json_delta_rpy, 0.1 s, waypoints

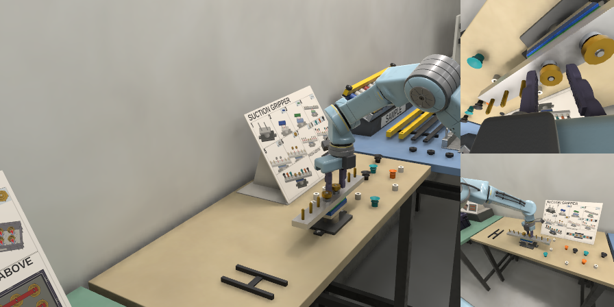R 612 -54 106, 0 0 -100, 43 90 0, 36. Base. Camera 28 1241 715, 56 -76 -34, -81 -58 -5

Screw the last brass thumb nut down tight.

{"arm": {"position": {"x": 9.5, "y": -3.0, "z": 0.0}, "rotation": {"roll": 0.0, "pitch": 0.0, "yaw": 34.1}}, "base": {"forward": 0.0, "left": -0.3, "turn_left": 0.0}}
